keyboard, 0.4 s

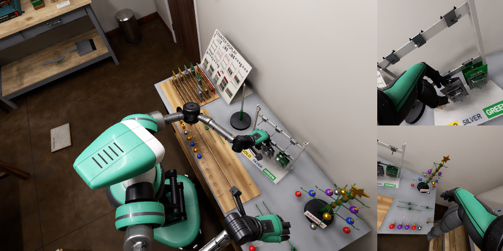R 141 868 101, 0 100 0, 99 0 12, 96, tips 15 -12 123, 21 106 124, 4 106 125, -13 107 122, -28 104 102. L 248 1143 528, 31 95 6, -74 29 -60, 24, tips 11 -13 125, 24 -51 125, 6 -53 125, -10 -43 56, -22 -42 51. Base. Camera 1301, -11 86 50, 99 13 0

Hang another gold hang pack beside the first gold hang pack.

L> r2 s2 i1 z6 thumb 4 -9 0 index 1 -21 1 middle 0 -18 2 ring 0 2 7 little 1 2 6
